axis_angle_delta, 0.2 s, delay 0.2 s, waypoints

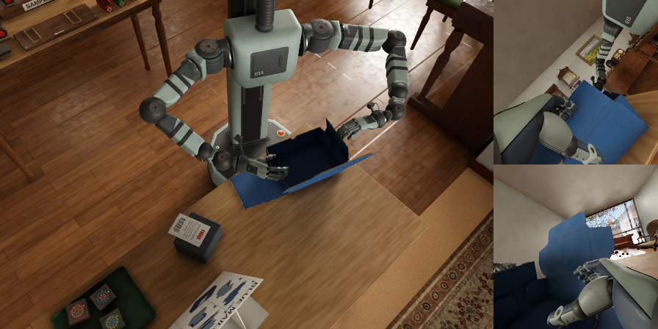R 483 -67 872, -14 95 -27, 93 22 28, 71, tips 15 -3 105, 17 80 106, 4 81 105, -10 82 102. L 438 199 882, 9 -69 -72, -10 72 -69, 73, tips 12 4 105, 18 -82 105, 4 -82 105, -11 -82 102. Base. Camera 1161 -399 2017, -52 16 -84, 28 96 1

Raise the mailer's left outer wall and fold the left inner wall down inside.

right position: 0.0 0.0 -0.2; rotation: 0.11 0.96 -0.28 0.2; gripper: 3.6; thumb: -0.1 2.9 -0.1; index: 0.0 -1.6 0.1; middle: 0.0 -0.9 0.0; ring: -0.1 0.0 0.0
left position: 0.1 0.0 0.0; rotation: 1.00 -0.02 -0.06 0.5; gripper: 7.4; thumb: 0.0 0.0 0.0; index: -0.1 0.0 -0.1; middle: 0.0 -0.1 0.0; ring: 0.0 0.0 0.0
base: 0.0 0.0 0.0
